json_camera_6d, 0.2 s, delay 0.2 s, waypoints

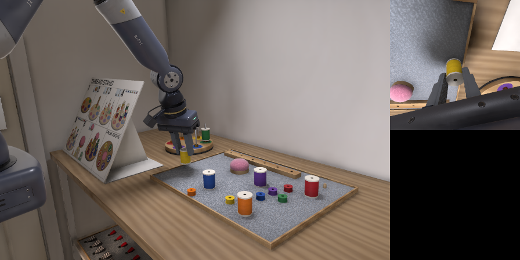R -30 58 862, 19 87 46, -86 -8 50, 28. Base. Camera 333, -5 -97 -25
{"arm": {"position": [-0.030, 0.058, 0.862], "rotation": [-0.470, 0.495, -0.731, -0.862, -0.077, 0.501], "gripper": 0.028}, "base": [0.000, 0.000, 0.000]}

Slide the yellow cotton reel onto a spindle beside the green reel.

{"arm": {"position": [-0.017, 0.007, 0.905], "rotation": [-0.470, 0.497, -0.730, -0.862, -0.078, 0.502], "gripper": 0.024}, "base": [0.000, 0.001, 0.000]}
